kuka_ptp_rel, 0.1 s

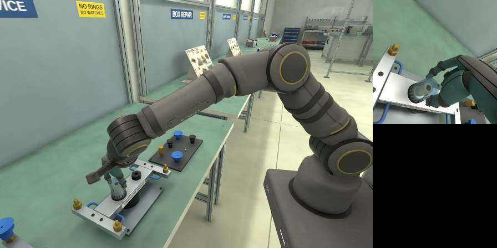R joints -1 39 23 80 123 -57 -91, 604 79 927, 0 0 -100, 75 -66 0, 15, tips 2 19 105, 24 55 105, 6 38 58. Torso joints 510. Base. Camera 374 425 1301, 12 -87 -48, -99 -13 0

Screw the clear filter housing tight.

GRIP(3.1)
SET_thumb({thumb_x 1.4, thumb_y 0.9, thumb_z 0.1})
SET_index({index_x -1.4, index_y -0.2, index_z 0.1})
